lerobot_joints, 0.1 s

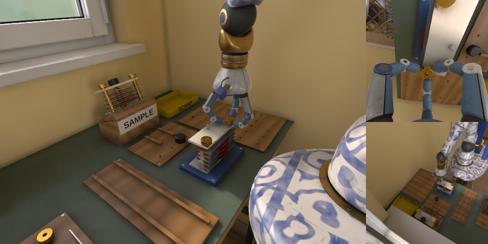R joints -6 15 -26 135 12 32 -10, 358 -96 89, 0 0 -100, 95 -32 0, 34, tips 0 -25 133, 21 12 132, -22 13 133. Torso joints 505. Base. Camera 149 348 365, 56 -67 -49, -78 -62 -5
{"j1.pos": -5.8, "j2.pos": 14.6, "j3.pos": -25.8, "j4.pos": 135.2, "j5.pos": 11.9, "j6.pos": 32.1, "j7.pos": -10.4, "grip.pos": 24, "thumb_x.pos": 0.0, "thumb_y.pos": -24.7, "thumb_z.pos": 132.7, "index_x.pos": 21.4, "index_y.pos": 12.3, "index_z.pos": 132.4, "middle_x.pos": -21.5, "middle_y.pos": 12.9, "middle_z.pos": 132.7, "t1.pos": 505.5, "forward.pos": 0.0, "left.pos": 0.0, "turn_left.pos": 0.0}

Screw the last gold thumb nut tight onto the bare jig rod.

{"j1.pos": 0.0, "j2.pos": 13.9, "j3.pos": -19.5, "j4.pos": 135.4, "j5.pos": 8.8, "j6.pos": 31.7, "j7.pos": -35.5, "grip.pos": 24, "thumb_x.pos": 0.0, "thumb_y.pos": -24.7, "thumb_z.pos": 132.7, "index_x.pos": 21.0, "index_y.pos": 11.7, "index_z.pos": 132.5, "middle_x.pos": -21.5, "middle_y.pos": 12.9, "middle_z.pos": 132.8, "t1.pos": 505.5, "forward.pos": -0.2, "left.pos": 0.0, "turn_left.pos": 0.0}
